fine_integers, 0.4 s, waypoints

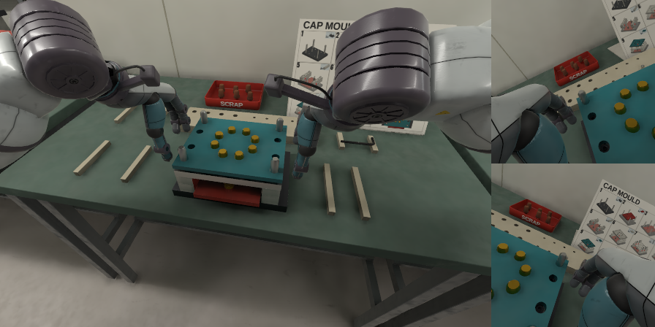R 608 -90 106, 2 12 -99, 98 -21 0, 78, tips 21 10 153, 34 112 155, 9 105 155. L 645 191 105, 0 -13 -99, -100 3 0, 78, tips 21 -10 154, 34 -111 155, 9 -106 154. Base. Camera 259 5 413, 72 4 -70, 6 -100 0
60843,-9001,10636,-23783,-19255,-1417,7813,2101,1016,15337,3354,11207,15457,938,10530,15453,64517,19143,10511,21212,-21878,1341,7804,2089,-1009,15365,3354,-11132,15467,854,-10575,15442,0,0,0

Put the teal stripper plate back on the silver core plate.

60843,-9001,10636,-23777,-19268,-1393,7110,2100,1216,15337,3350,10419,15455,938,10330,15453,64484,19295,10511,21215,-21881,1333,7019,2089,-1309,15365,3350,-10345,15465,954,-10375,15442,4,17,3
